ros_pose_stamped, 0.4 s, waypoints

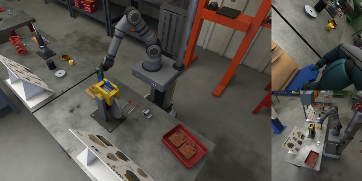R 360 -248 99, 0 0 -100, -1 -100 0, 15, tips 13 20 104, 13 58 105, 5 37 62. Base. Camera 904 569 987, -51 -44 -74, -65 76 0
pose: {position: {x: 0.3598, y: -0.2475, z: 0.0992}, orientation: {x: 1.000, y: -0.004, z: -0.001, w: 0.001}}
gripper: {position: 0.0147}
thumb: {thumb_x: 0.0131, thumb_y: 0.0201, thumb_z: 0.1043}
index: {index_x: 0.0129, index_y: 0.0581, index_z: 0.1054}
middle: {middle_x: 0.0054, middle_y: 0.0368, middle_z: 0.0621}
base: {forward: 0.0000, left: 0.0000, turn_left: 0.000}

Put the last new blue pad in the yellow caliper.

gripper: {position: 0.0000}
thumb: {thumb_x: 0.0142, thumb_y: 0.0392, thumb_z: 0.0995}
index: {index_x: 0.0158, index_y: 0.0369, index_z: 0.0998}
middle: {middle_x: 0.0054, middle_y: 0.0368, middle_z: 0.0602}
